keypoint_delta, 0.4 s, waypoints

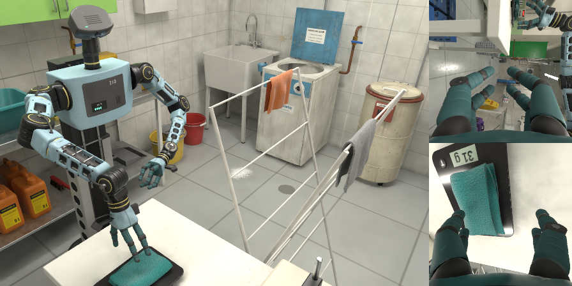R -238 770 754, 18 96 -19, -66 26 70, 112, tips 18 -66 131, 19 66 131, -19 66 131, -19 -66 131. L -272 828 1171, -35 17 -92, -6 -98 -16, 20, tips 19 18 131, 19 -18 131, -19 -18 131, -19 18 131. Camera 1701, 1 48 88, 100 -2 0

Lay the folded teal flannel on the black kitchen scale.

R454489589527448470552506446t500500500i500500500m500500500r500500500 L500500500500504501499496499i500500500m500500500r500500500
